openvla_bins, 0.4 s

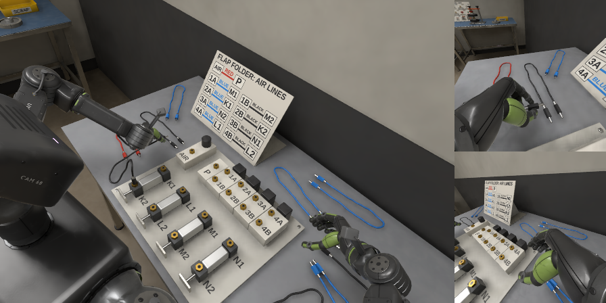R 217 210 749, -64 26 73, 47 -61 63, 60, tips 15 10 125, 21 84 125, 4 85 125, -12 85 122, -28 87 110. L -255 -51 1114, 40 32 86, 67 54 -51, 2, tips 15 -34 124, 16 -60 125, 7 -44 66, -10 -42 59, -21 -40 53. Base. Camera 826, 6 -70 -71

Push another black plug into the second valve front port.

128 128 128 128 128 128 159 128 128 128 128 128 128 128 128 128 128 128 128 128 128 128 139 107 98 91 106 94 0 129 127 128 128 128 128 128 128 128 128 128 127 128 128 128 128 128 128
